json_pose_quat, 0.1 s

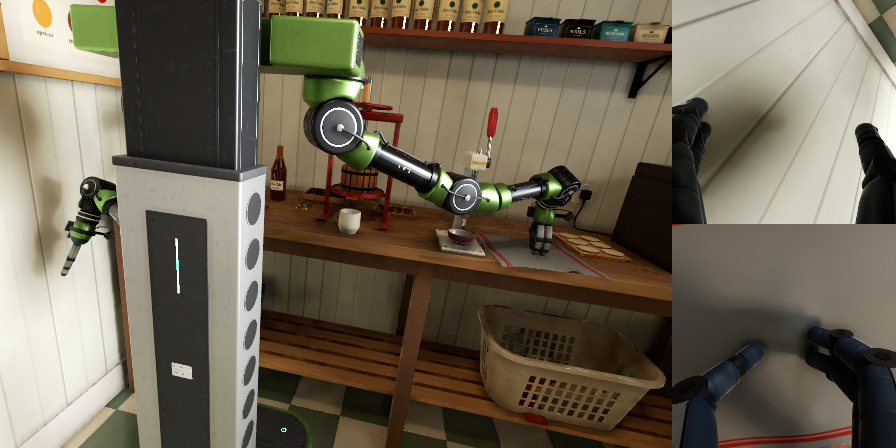R 442 -856 927, -2 -4 -100, -100 2 2, 37, tips 0 -27 145, 12 29 146, -12 26 146. L 136 601 778, 9 61 -79, -75 -48 -46, 126, tips 0 75 145, 12 -74 147, -12 -74 147. Camera -713 -380 1263, 94 15 -29, 19 -98 10
{"right": {"position": [0.442, -0.856, 0.927], "rotation": [0.019, 0.700, -0.714, 0.008], "gripper": 0.037, "thumb": [0.000, -0.027, 0.145], "index": [0.012, 0.029, 0.146], "middle": [-0.012, 0.026, 0.146]}, "left": {"position": [0.136, 0.601, 0.778], "rotation": [0.313, -0.855, 0.403, 0.092], "gripper": 0.126, "thumb": [0.000, 0.075, 0.145], "index": [0.012, -0.074, 0.147], "middle": [-0.012, -0.074, 0.147]}}

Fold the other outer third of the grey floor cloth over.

{"right": {"position": [0.441, -0.855, 0.921], "rotation": [0.019, 0.697, -0.717, 0.003], "gripper": 0.057, "thumb": [0.000, -0.038, 0.147], "index": [0.012, 0.037, 0.147], "middle": [-0.012, 0.040, 0.148]}, "left": {"rotation": [0.313, -0.855, 0.402, 0.093]}}
